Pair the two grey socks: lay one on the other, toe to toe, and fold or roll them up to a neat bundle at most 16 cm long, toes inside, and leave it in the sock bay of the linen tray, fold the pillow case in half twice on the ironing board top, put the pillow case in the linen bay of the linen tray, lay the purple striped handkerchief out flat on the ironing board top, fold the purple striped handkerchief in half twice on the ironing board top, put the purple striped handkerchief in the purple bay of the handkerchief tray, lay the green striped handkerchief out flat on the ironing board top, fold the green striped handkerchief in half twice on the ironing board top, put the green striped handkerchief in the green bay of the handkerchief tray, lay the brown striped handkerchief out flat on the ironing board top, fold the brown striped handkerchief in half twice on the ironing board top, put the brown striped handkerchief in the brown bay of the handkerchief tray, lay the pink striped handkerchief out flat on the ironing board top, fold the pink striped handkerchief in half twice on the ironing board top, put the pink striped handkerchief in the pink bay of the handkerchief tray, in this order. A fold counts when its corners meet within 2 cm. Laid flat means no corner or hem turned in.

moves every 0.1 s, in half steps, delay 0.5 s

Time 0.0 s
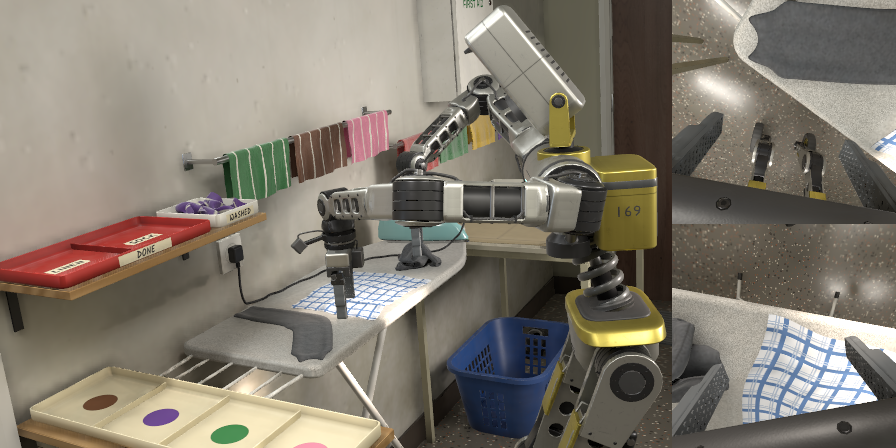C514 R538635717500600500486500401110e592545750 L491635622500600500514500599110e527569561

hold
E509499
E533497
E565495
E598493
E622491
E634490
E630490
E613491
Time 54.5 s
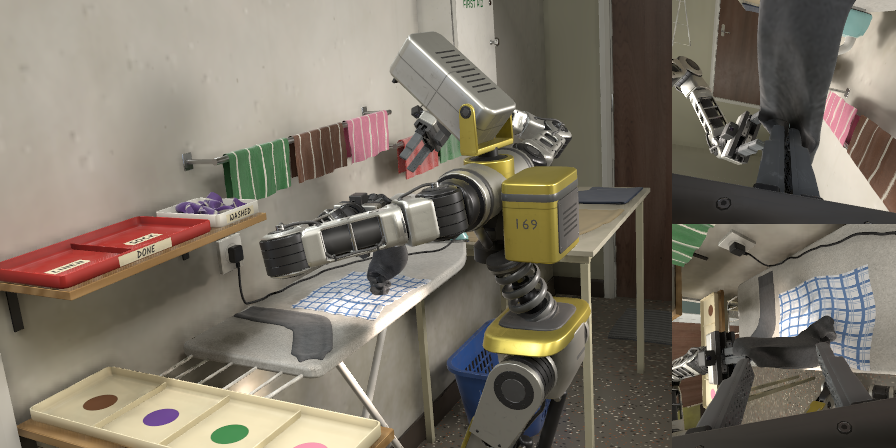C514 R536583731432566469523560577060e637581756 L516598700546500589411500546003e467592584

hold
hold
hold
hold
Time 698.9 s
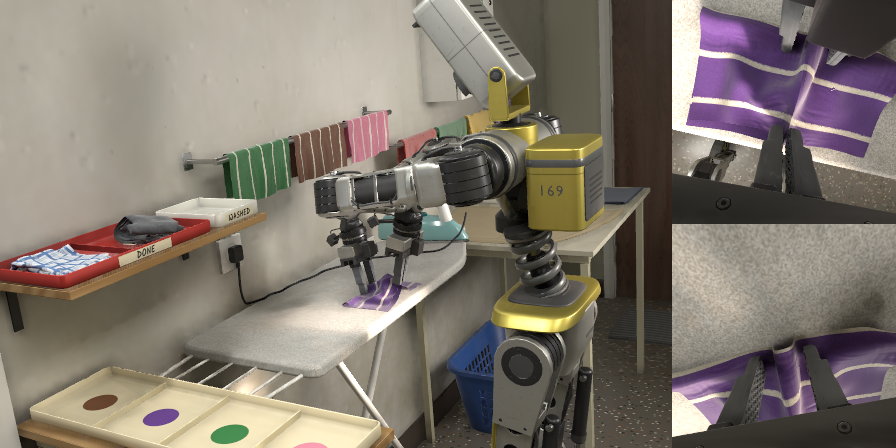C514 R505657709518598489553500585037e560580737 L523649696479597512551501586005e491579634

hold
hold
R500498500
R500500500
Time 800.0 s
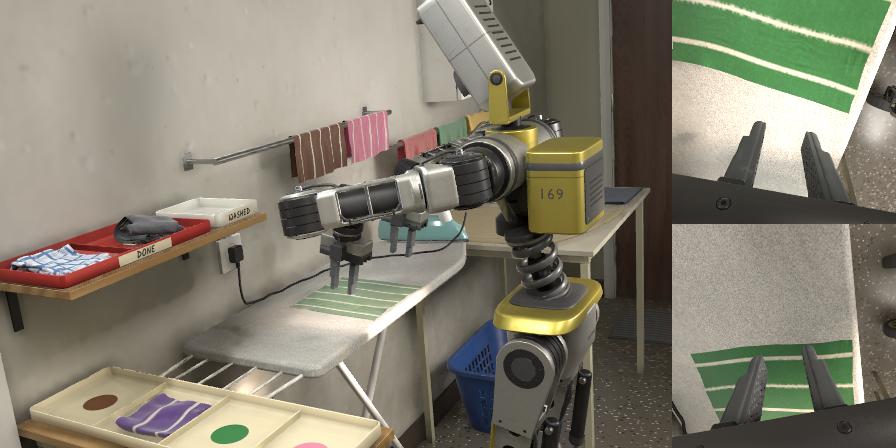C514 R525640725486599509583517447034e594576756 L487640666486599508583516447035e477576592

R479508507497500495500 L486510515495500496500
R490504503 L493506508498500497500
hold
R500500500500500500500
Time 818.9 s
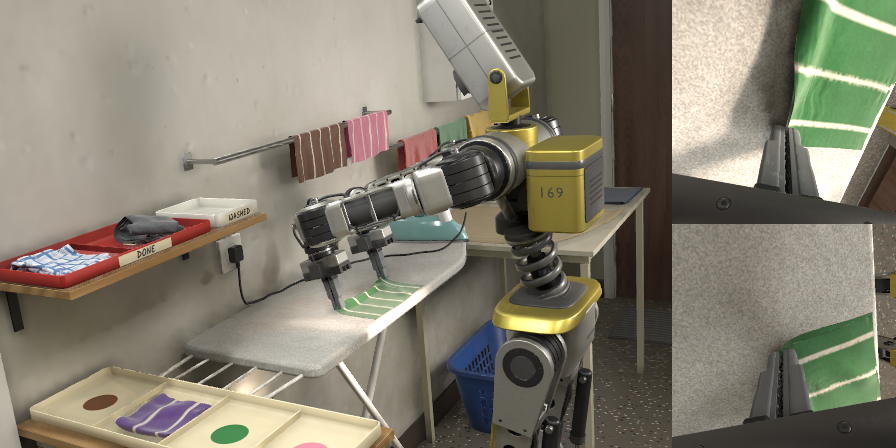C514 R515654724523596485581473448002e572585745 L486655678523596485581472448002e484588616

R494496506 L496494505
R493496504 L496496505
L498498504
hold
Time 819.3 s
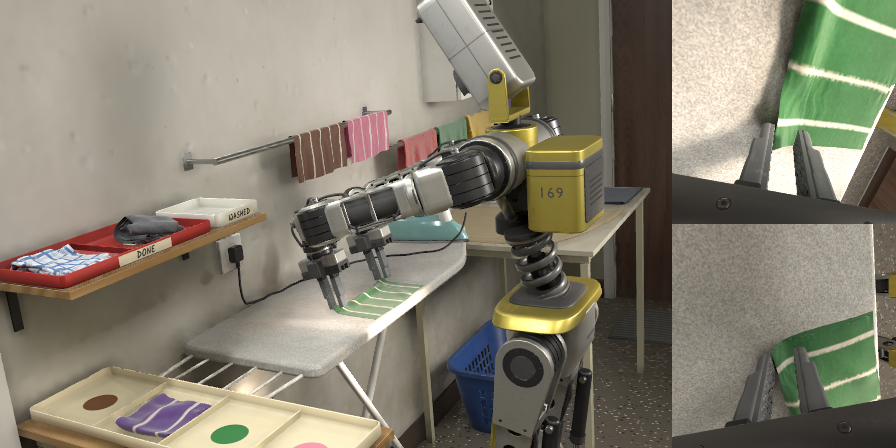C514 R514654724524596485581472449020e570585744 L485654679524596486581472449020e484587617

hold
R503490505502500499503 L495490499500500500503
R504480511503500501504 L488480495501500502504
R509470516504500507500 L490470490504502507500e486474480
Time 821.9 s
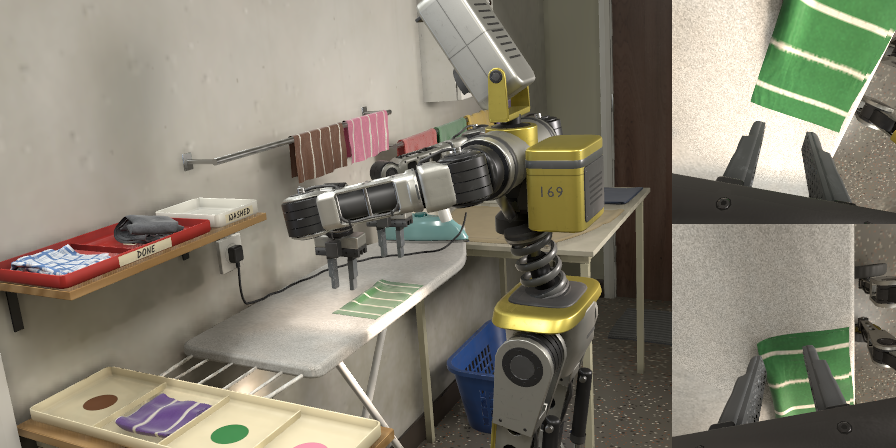C514 R521640724501600498591499459036e586577754 L492641671499600503591502460036e478580599

R484502488496466500500 L523504508505468501500
R486502487496466498500 L526506508505466501500
R485504486496468498500 L527506510505466501500
R484504484495468499500 L525504511507466500500
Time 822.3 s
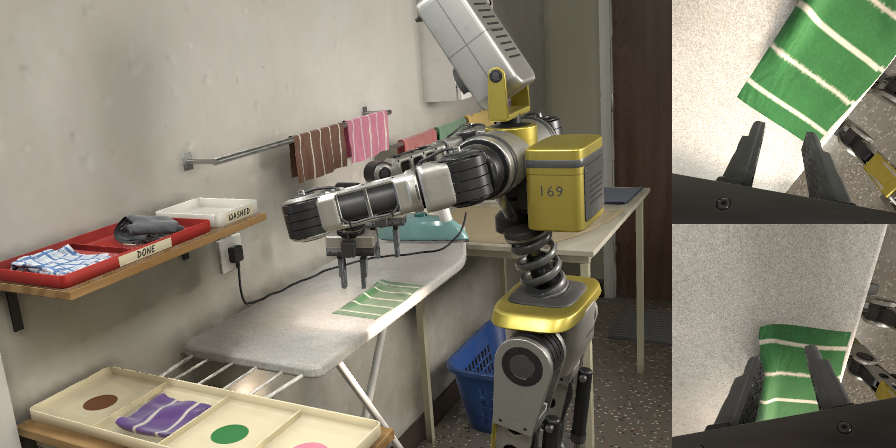C514 R518640722503600495599496485039e582576752 L498641672497600506599504485036e478581600

R484502484495466499500 L525502511507466500500
R484502484496466500500 L523504512505466501500
R483502487496466500500 L523506512505466501500
R483500487495466499500 L523506512505466501500e507508521
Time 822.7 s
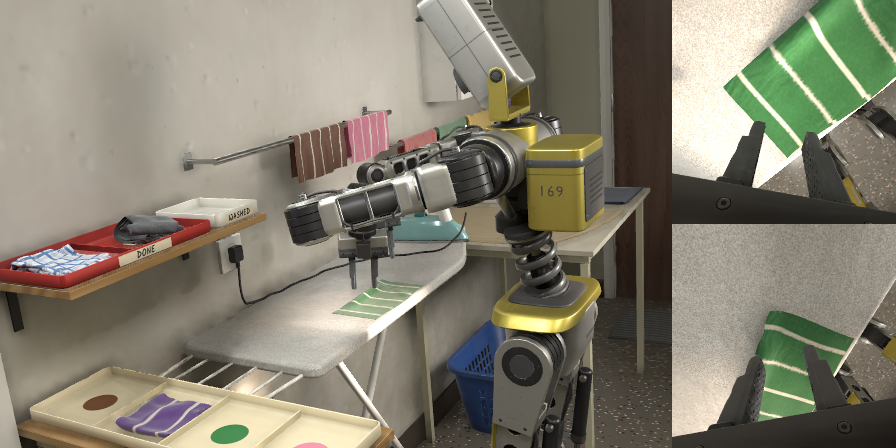C514 R515640719506600492599495512037e578577750 L503642674494599509599505512036e479584603

R484500484495466499500 L523506512505466501500
R484502479496466500500 L522506515505466501500
R484504479496466500500 L524506518505466501500
R482504476495466499500 L525508520507466500500
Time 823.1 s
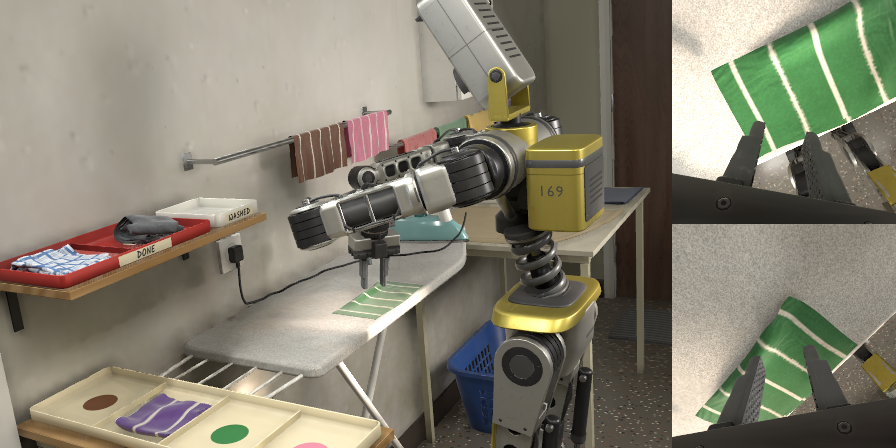C514 R511641716509599490593496537037e572578747 L508643677490599512593505537036e481587607

R480508473495466499500 L528510521507466500500
R478508469495468499500 L528516521505466501500
R478508466496470500500 L526522522505470501500
R481506472497476499500 L522526518504478500500
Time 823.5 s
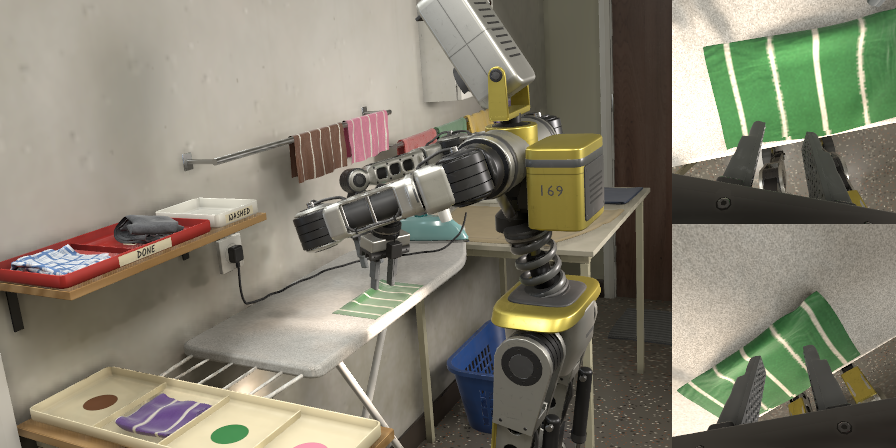C514 R508641712512599489580497560037e567579743 L514645680485598513580504560036e483590613

R488504479500486500500 L512522514503486501500
R494502490500494500500 L507514508
R498502497 L501504502500498500500
L500500500
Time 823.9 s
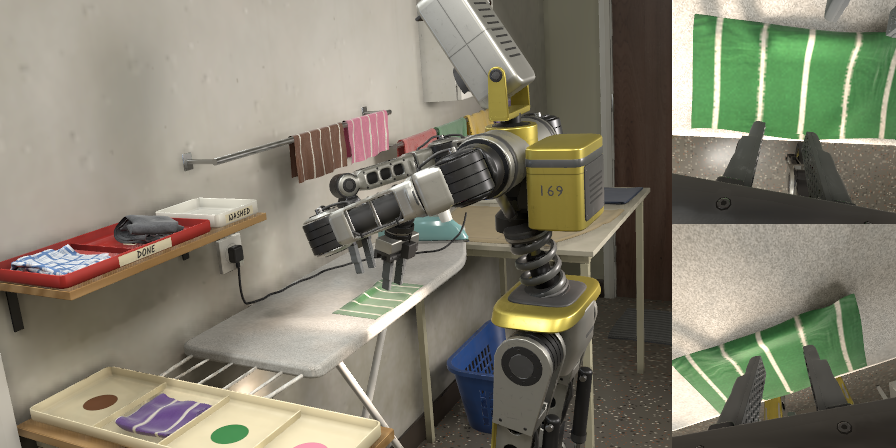C514 R503643706516598488562499579037e560581737 L520648684481597513561501579036e488595620

hold
hold
L499506503
L498512504e500498504
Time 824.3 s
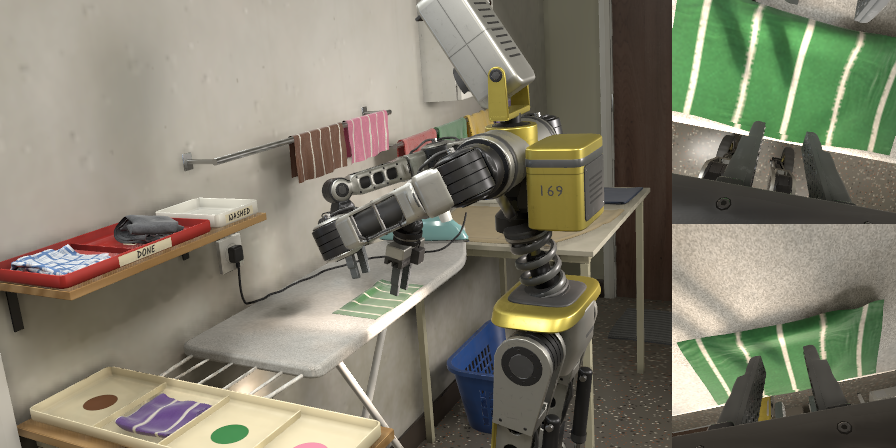C514 R501644702518598489553499584037e557581734 L522652687480597513554500584036e490598622

Re499494503 L499514505
L499512505501502502500
hold
hold
hold
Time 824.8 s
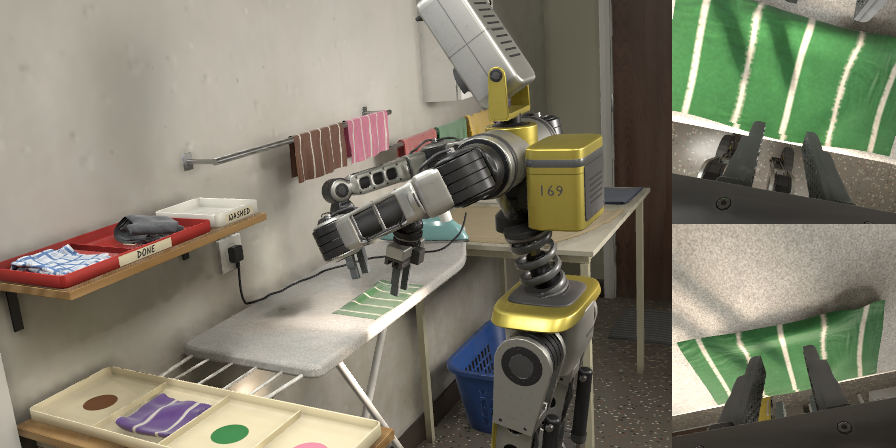C514 R501644702518598489554499584037e557581734 L522653687480597513553500585036e490598622

hold
L499504498499498498500
L498508497
L496510498
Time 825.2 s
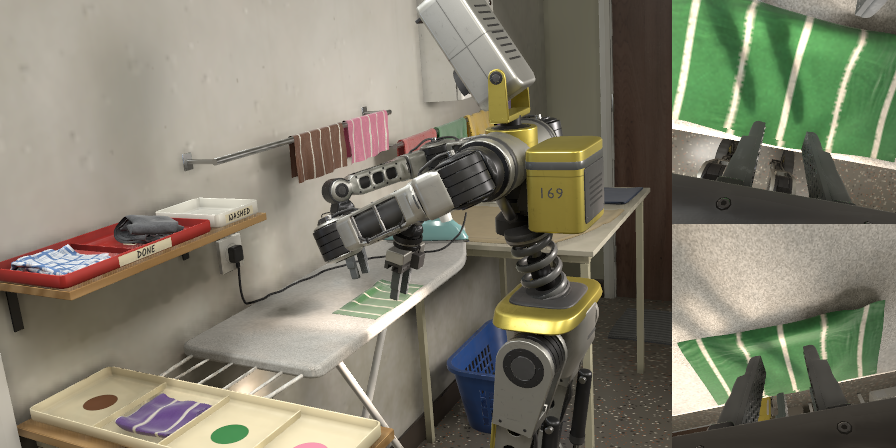C514 R501644702518598489554499584037e557580734 L522654688479597513554500584036e491598623

L498508497
L499506498
L501506502
L501508502
L500500500
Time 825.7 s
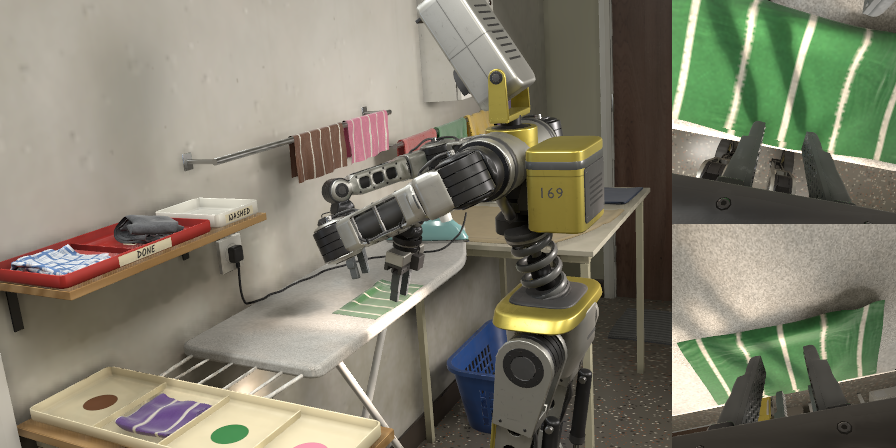C514 R501644702518598489554499584037e557580734 L521656687480597513553500584036e491599622

hold
hold
hold
hold
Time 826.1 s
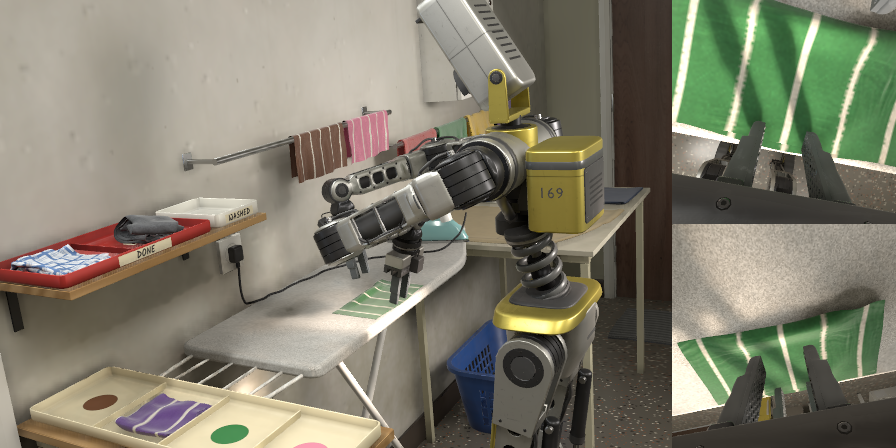C514 R501644702518598489554499584037e557580734 L521657687480597513553500584036e491599622

hold
hold
L500502500
hold
L500504500
L500504500500500500493
L500506500
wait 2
L500504500500500500495
hold
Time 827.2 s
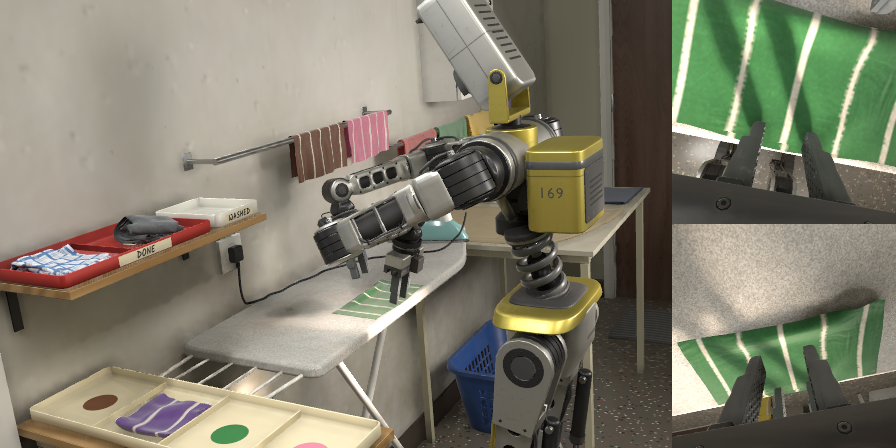C514 R501644702518598489554499584037e557580734 L521657687480597513554500584036e491599622

L500506500500500500495
hold
L500504500500500500494
hold
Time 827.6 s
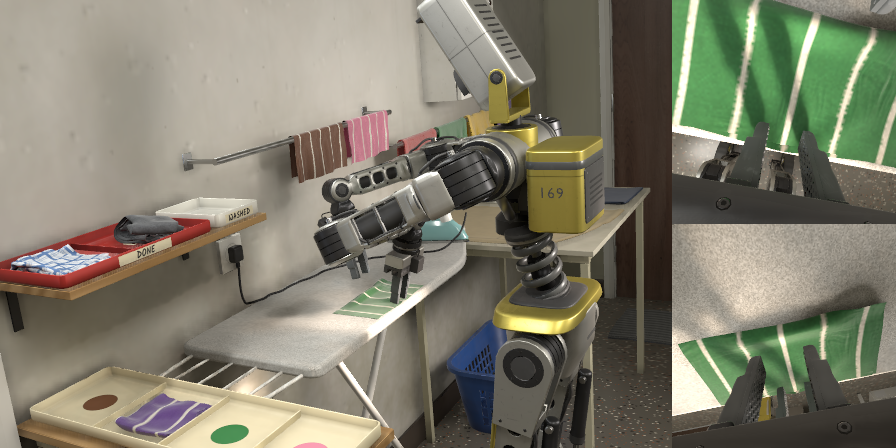C514 R501644702518598489554499584037e557580734 L521657687480597513554500584025e491599622

L500506500499500498495
hold
L500504500500500500497
hold
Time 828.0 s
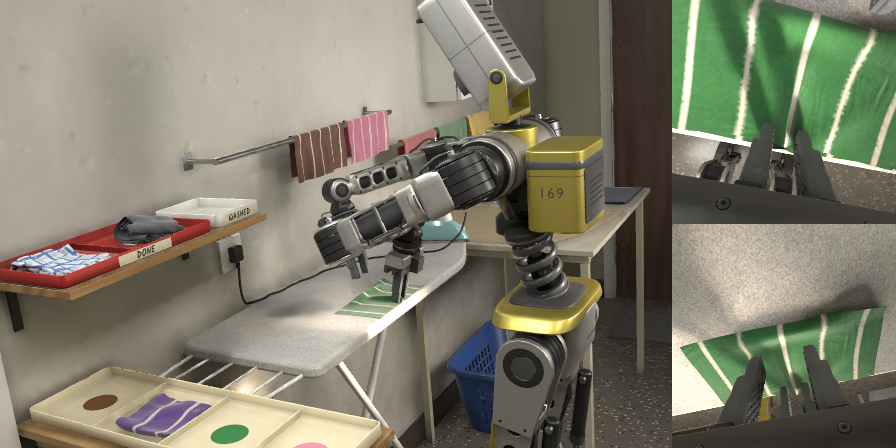C514 R501644702518598489554499584037e557580734 L521657687479597513554500584015e491599622

L500506500500500500495
hold
hold
hold
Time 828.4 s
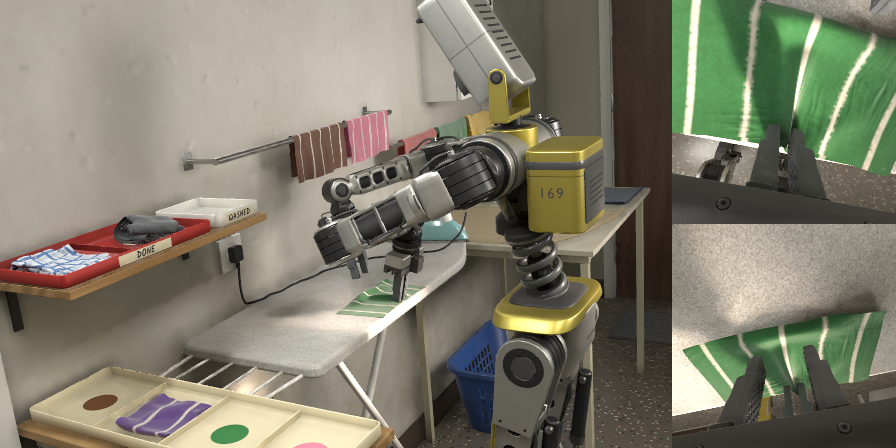C514 R501644702518598489554499584037e557580734 L521657687480597513553500584004e491600622

L500504500
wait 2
L500500500
L500494500
L498486501
L499482503
L499480503
L498476501
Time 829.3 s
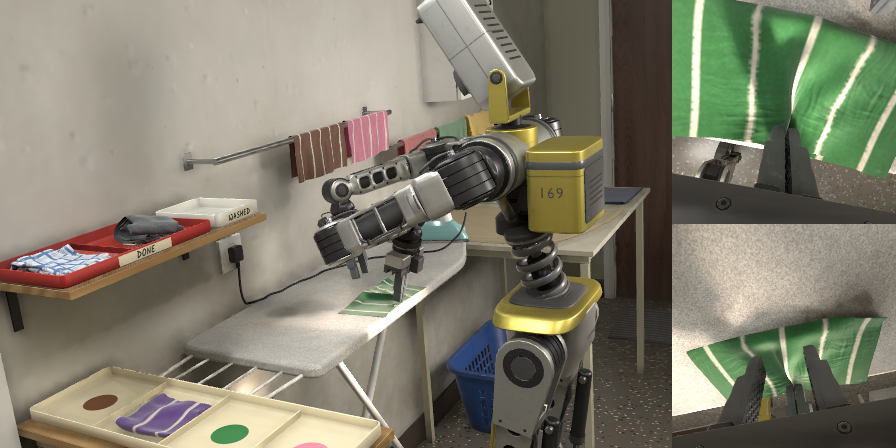C514 R501644702518598489554499584037e557580734 L521657687480597513553500585002e491600622

L498478501
L497484499
L498490501
L499494503
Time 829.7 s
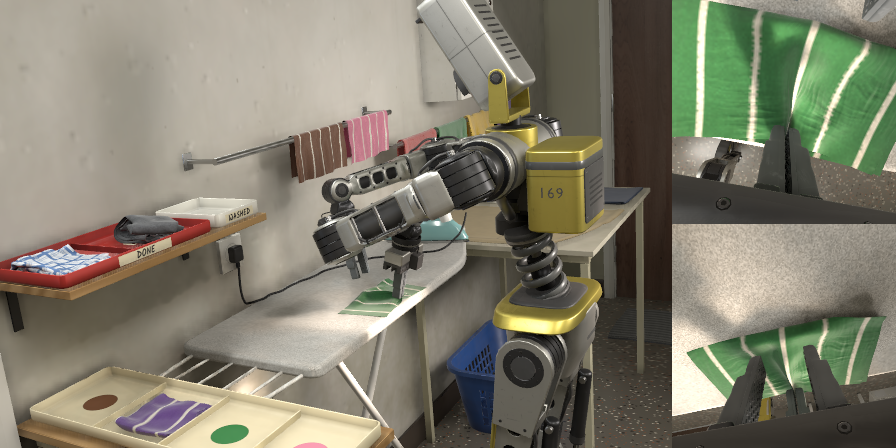C514 R501644702518598489554499584037e557580734 L521654688480597513553500585002e490598622

L501498502
hold
hold
R503508498500500500505
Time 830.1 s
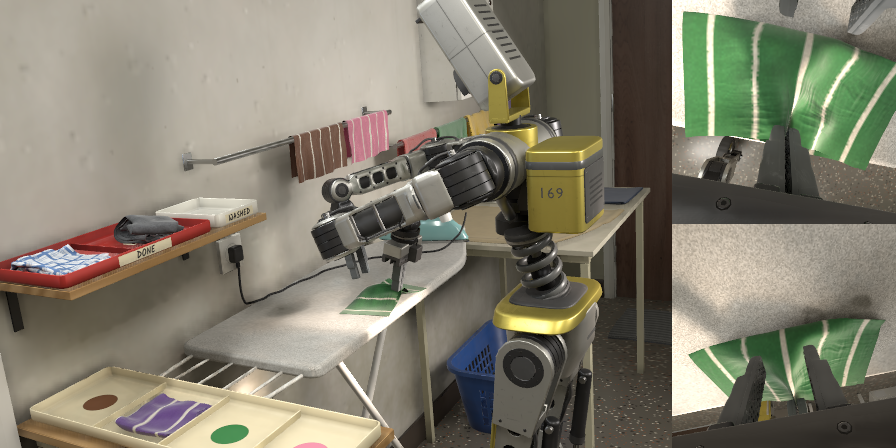C514 R501644702518598489554499584037e557580734 L521650688480597513553500584002e490597622

R508516498500500500503
R509522499
R508528498
R506532494
R504532495
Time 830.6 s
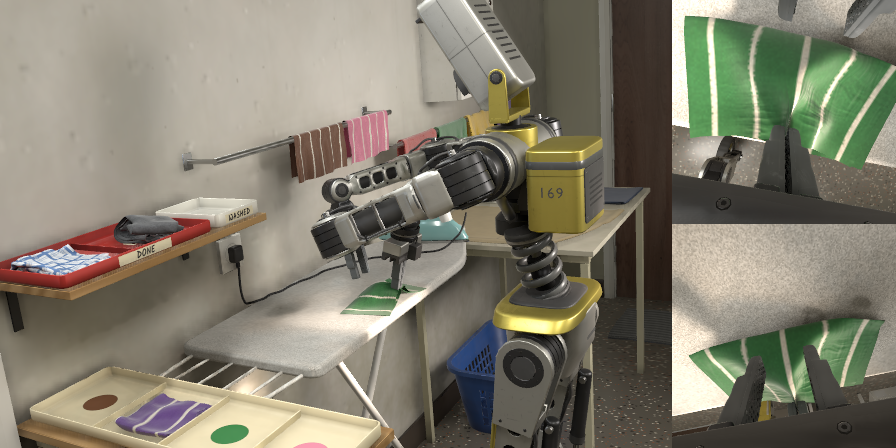C514 R501644702518598489554499584037e557581734 L521649688480597513553500584002e490596622

R502526496
R502518499
R500508500
hold
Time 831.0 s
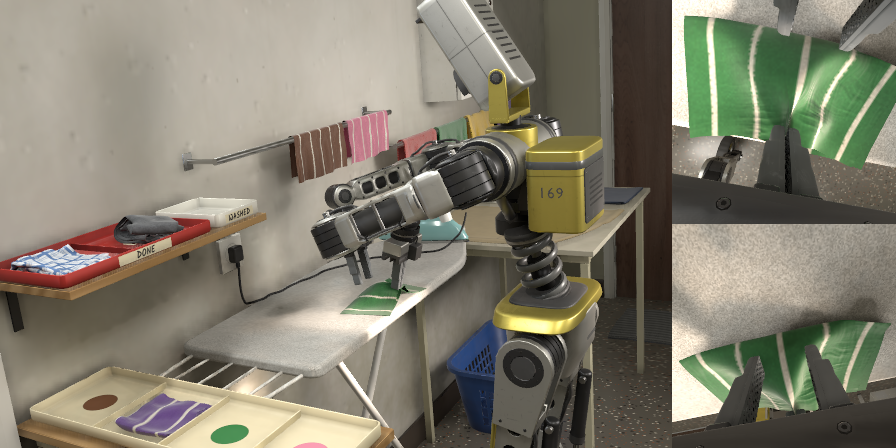C514 R503650701518598489554499584040e558584734 L521649688480597513553500584002e490596622

hold
hold
hold
hold
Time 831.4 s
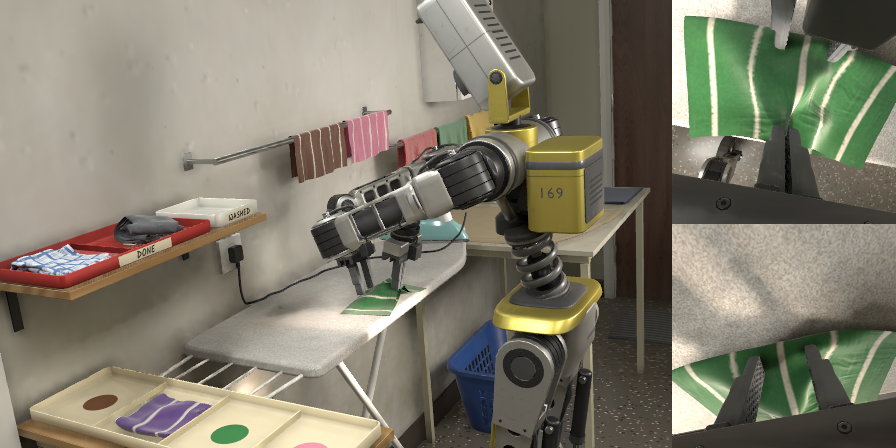C514 R503654701518598489554499584040e558586734 L521649688480597513553500584002e490596622

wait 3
R498504501499498503500
R498508501
R501508502500500500500
R500508500
R500508500
R500508500
R501508502
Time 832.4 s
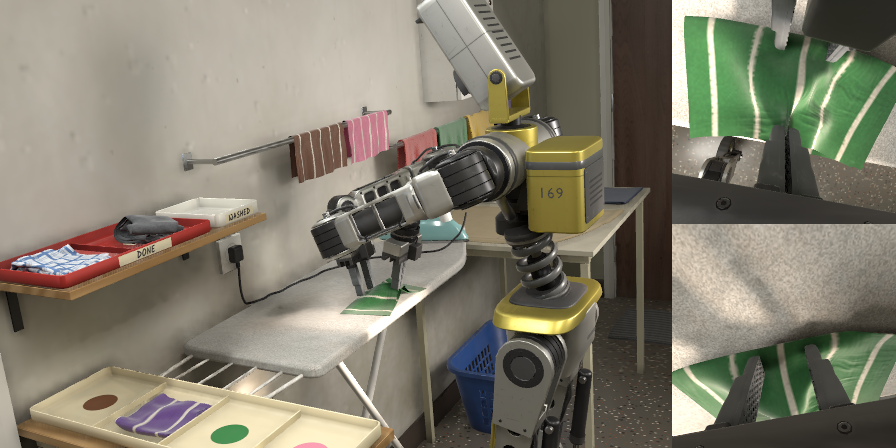C514 R503655701517598489553500585040e559586734 L521649688480597513553500584002e490596622

R500500500
hold
hold
hold
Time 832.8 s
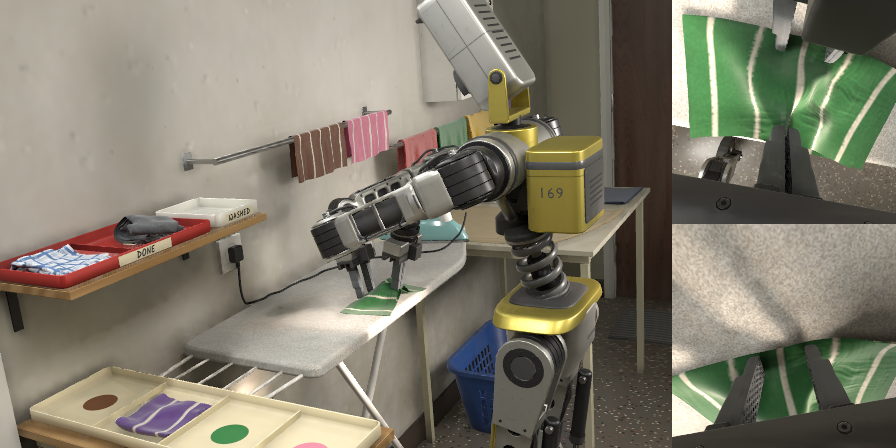C514 R503657701517598489553500585040e559587733 L521649688480597513553500585002e490596622

hold
hold
hold
R500502500
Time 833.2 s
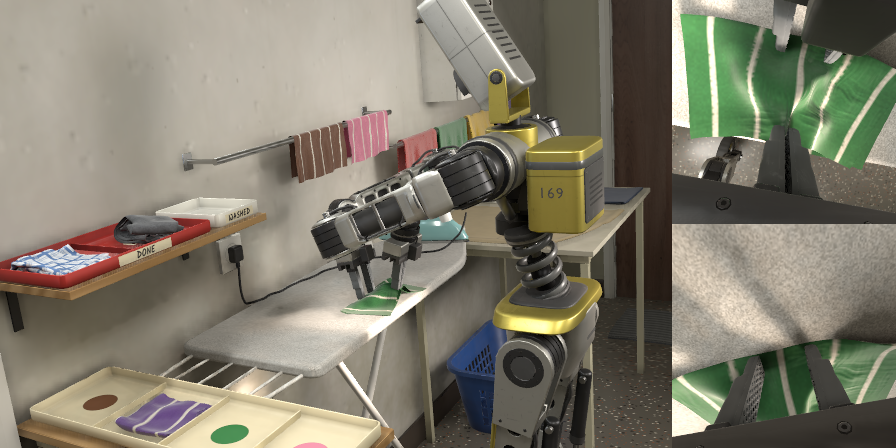C514 R503657701517598489553500585040e559587733 L521649688480597513553500584002e490596622

R500504500
R502506499
R502508499500500500493
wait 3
R502506499499500498495
hold
R502506499498500501492
hold
R502506499500500500496
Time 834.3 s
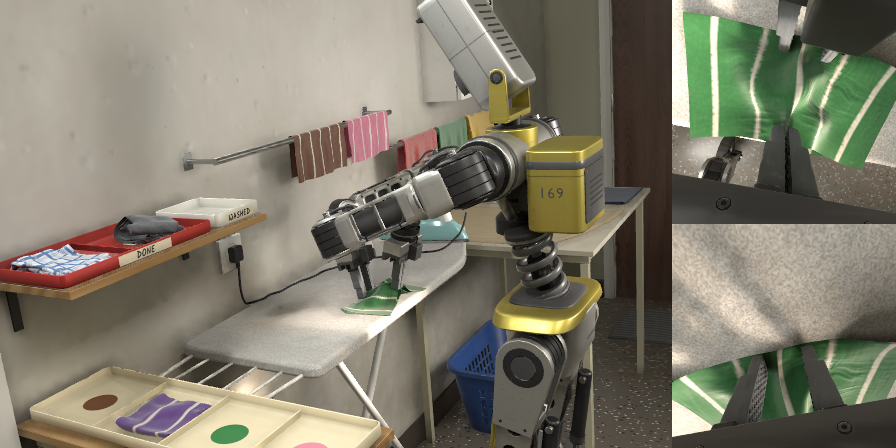C514 R503657701517598490553500585033e559587733 L521649688480597513553500584002e490596622

hold
R502508499499500498492
hold
hold
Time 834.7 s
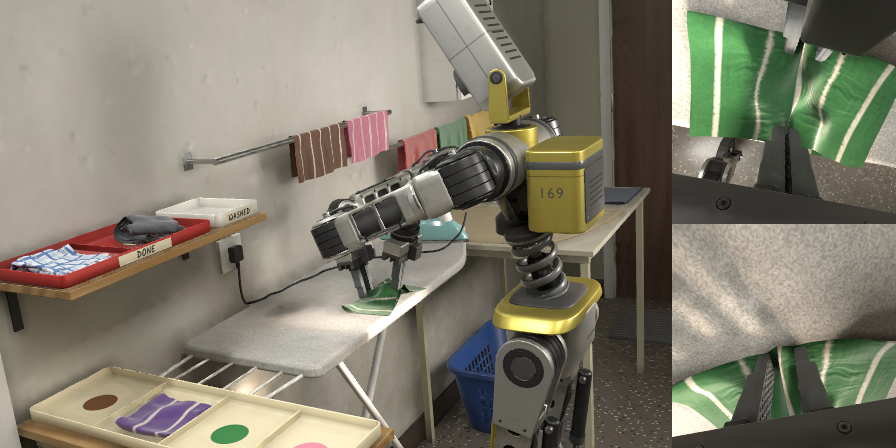C514 R503657701516598489553500585021e559587734 L521649688480597513553500585002e490596622

R499506498500500500497
hold
R500506500
hold
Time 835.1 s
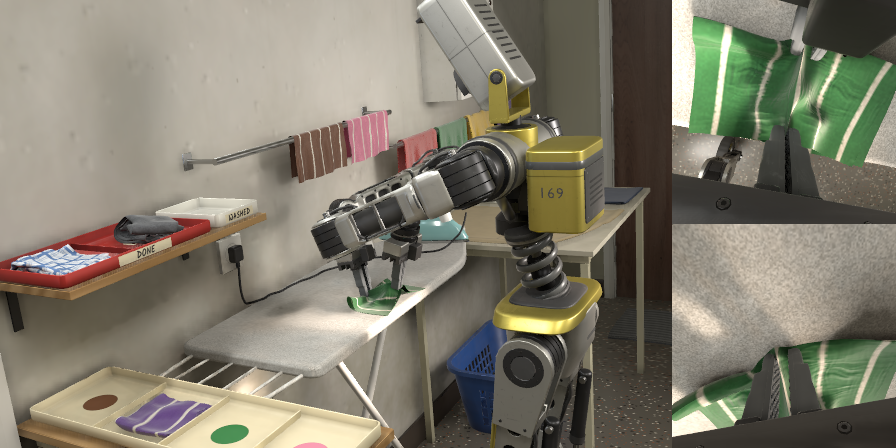C514 R503657701517598489554500584010e559587734 L521649688480597513553500585002e490596622

hold
R500508500
hold
hold
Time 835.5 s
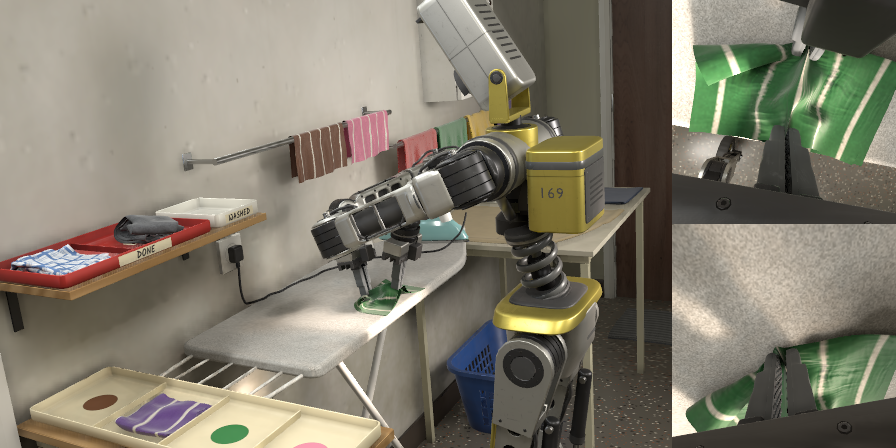C514 R503657701517598489554500584007e559587734 L521649688480597513553500585002e490596622

R500506500
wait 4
R500508500
hold
hold
R500506500
hold
hold
hold
R500508500
hold
hold
R500506500
hold
hold
hold
R500508500
hold
hold
R500506500
hold
hold
R500508500
hold
hold
R500506500
hold
hold
hold
R500508500
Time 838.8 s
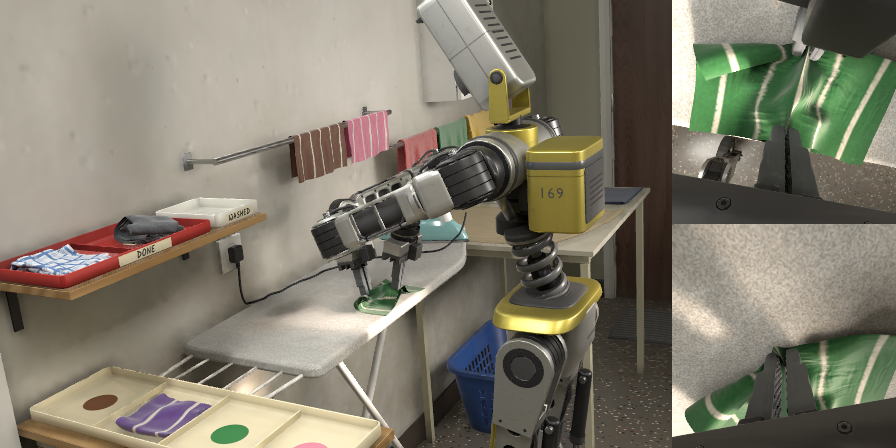C514 R503657701517598489554500584007e559588734 L521649688480597513553500584002e490596622

hold
hold
R500506500
hold
hold
R500508500
hold
hold
R500506500
hold
hold
hold
R500508500
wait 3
R500496500 L500498500
R500486500 L501494502
R500470500500502500500 L501488502
R500458500499504498495 L501484502
R500456500499504498500 L500482500
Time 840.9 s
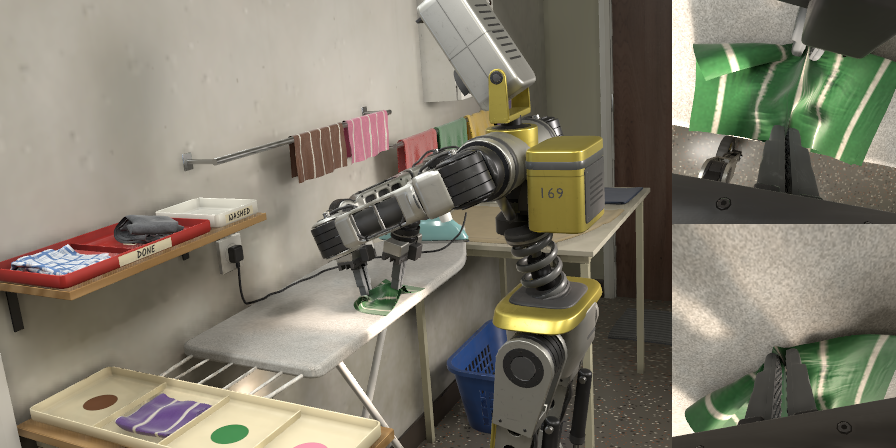C514 R503657701517598489554500584007e559588734 L521649688480597513553500584002e490596622

R500460500500504500500 L500478500
R503460498500506500500 L502474499500506500500
R506460499500510500500 L505470497500510500500
R510458501500512500500 L506464494500510500500
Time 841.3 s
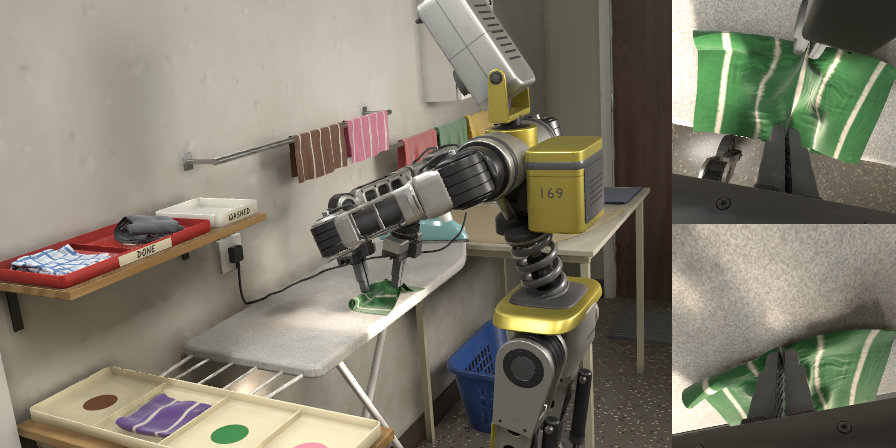C514 R503651701517598489555500584002e559585735 L521647688480597513553500584002e490596623

R513458502499512498500 L508460493500512500500
R514462501499512498500e512478516 L507462492500514500500
R516466500500514500500 L507464492500514500500e493478500
R521470500502516499500 L508466491500516500500
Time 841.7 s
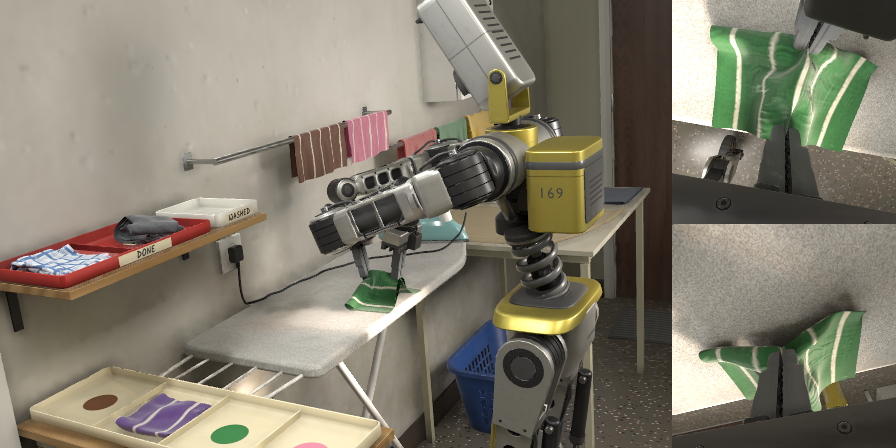C514 R504642701516598488559500581002e560581737 L521641688480597514557500582002e489593623

R523472500501520497500 L510468490500520500500
R525478499501522497500 L511474487501522497500
R524478498501524497500 L509476488501522497500
R528482496501524497500 L511482487501524497500
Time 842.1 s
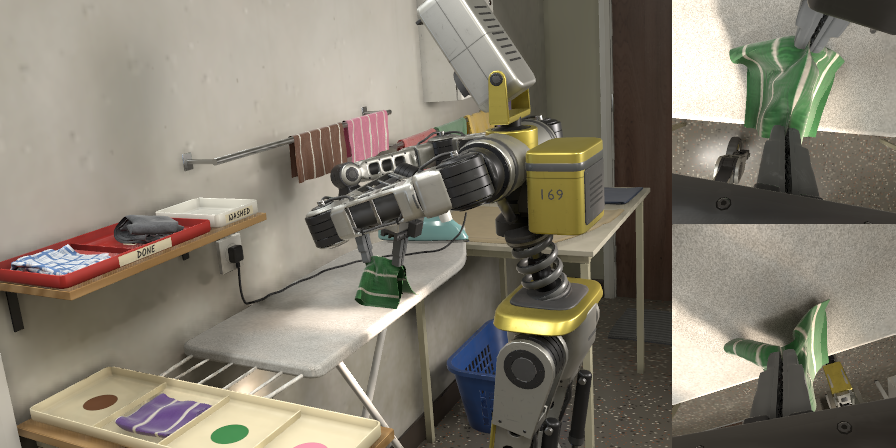C514 R507633701515598486567500574002e563576741 L523633686482597516565500576002e487589623

R532484495502524496500 L512486484501524497500
R532486495502524496500 L513488483502524496500
R529490495501522497500 L513490483502524496500
R527494491501522497500 L515496482501524497500
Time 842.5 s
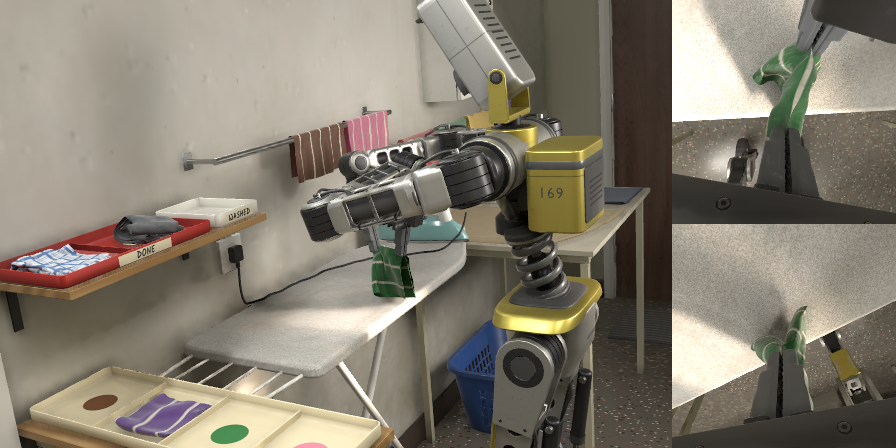C514 R512628701514598485578498562002e567574744 L525626684486597519576498565002e485586621

R526500485501524495500 L517498481501524497500
R529504479501524495500 L516500475501522495500
R531506478501522495500 L514502471501522495500
R524506482500516496500 L512504477501518497500
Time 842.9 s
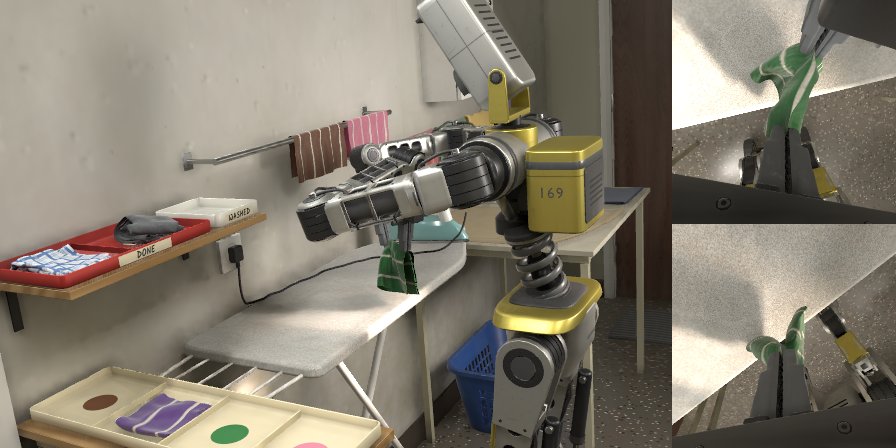C514 R519625700513598483588496547002e573573748 L528623680492597523587496550002e483585617

R516504488501510497500 L507504484501512497500
R508502493501506497500 L502504492
R502500496 L501502497
hold
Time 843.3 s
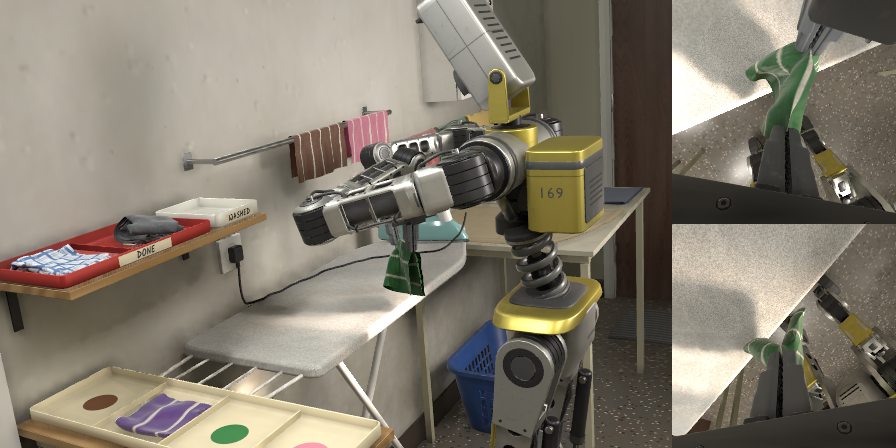C514 R526625696513598482595492530002e575573749 L532623675499597525594492533002e482586612

hold
hold
hold
hold
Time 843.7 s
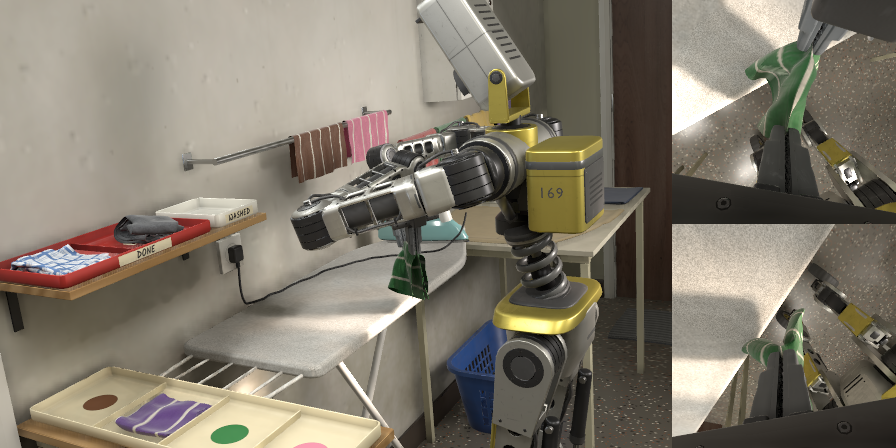C514 R528626694514597482596491525002e576574750 L533624672502597525595491528002e481587610

hold
hold
hold
R506500503501500497500 L507500500500500496500
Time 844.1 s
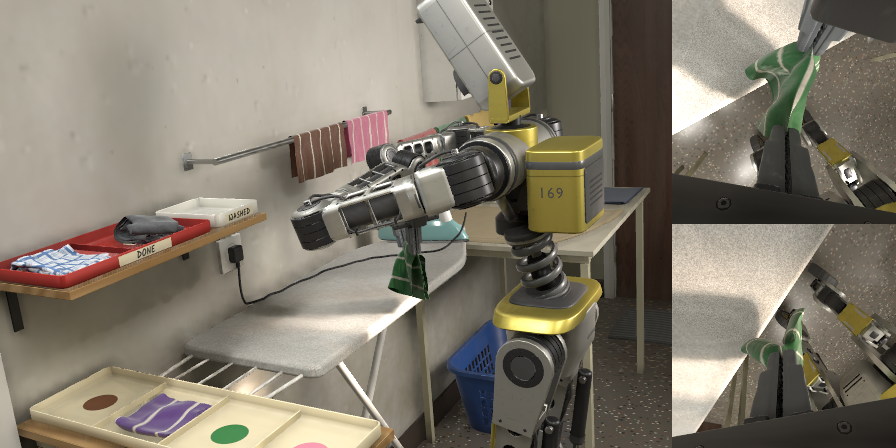C514 R528626694514597482596491526002e576574750 L533624673502597525595491529002e481587610

R516500504502500492500 L517502502501500490500
R525502507504502486500 L525504504503500485500
R530506508505502481500 L531506505505500481500
R533508509504500479500 L534510506505500481500
R532512507505500481500 L532512507505500481500
R526520506504500484500 L529516506504500484500
R521526504502500487500 L521518504503500489500
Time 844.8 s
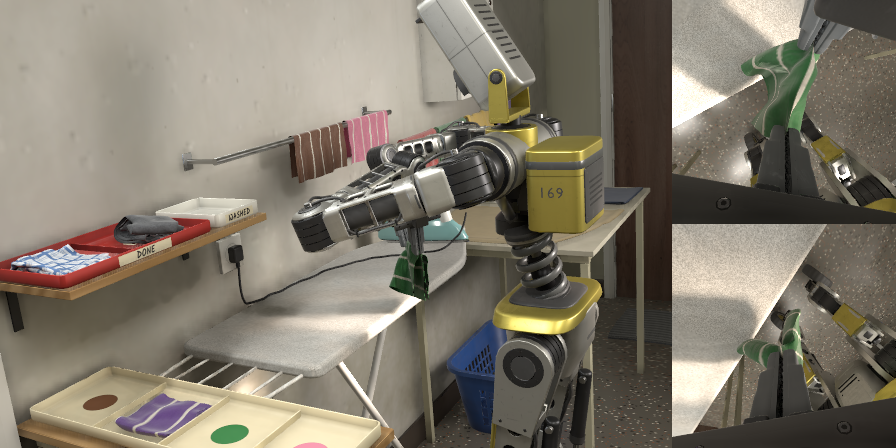C514 R531626695520597483596485525002e576574750 L536624673508596526595484528002e482589609

R515522503502500492500 L514516504502500492500
R509516504 L509510504501500495500
R503508501501500497500 L504504500501500497500
hold
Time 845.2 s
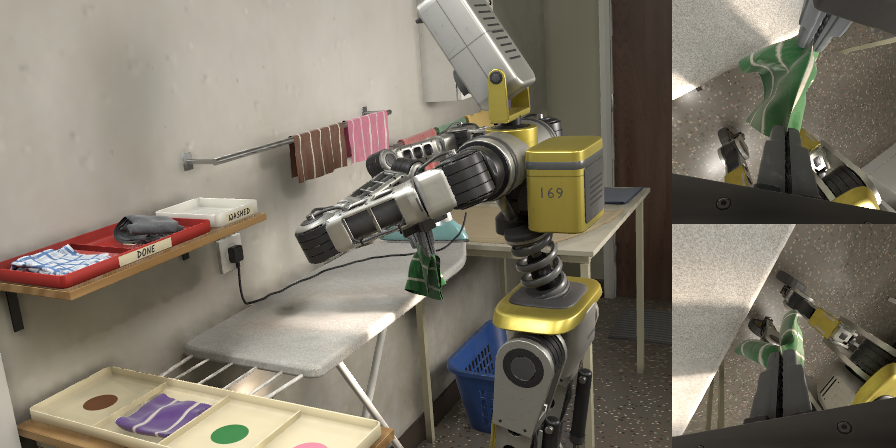C514 R538629696533593486592470524002e575575749 L543627674521593529591470528002e483595608

R500500500500500500500 L500500500
hold
hold
hold
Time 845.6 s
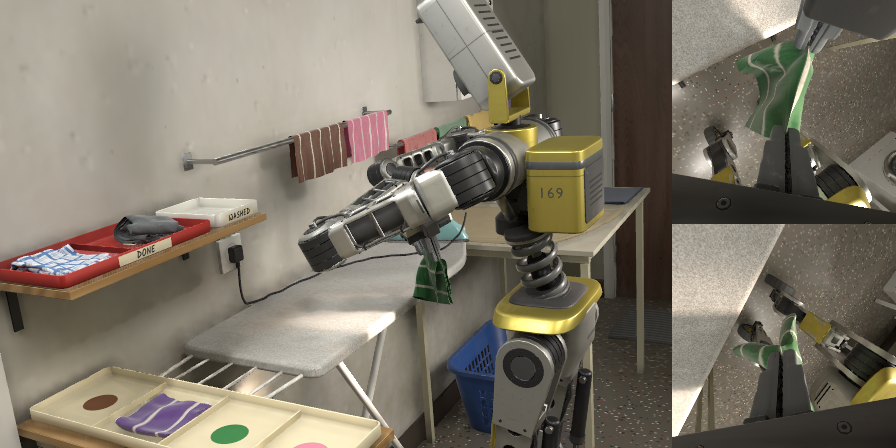C514 R540632697537592487591466524002e575577749 L545629675525592530590466528002e484597607

L500498500
hold
hold
hold
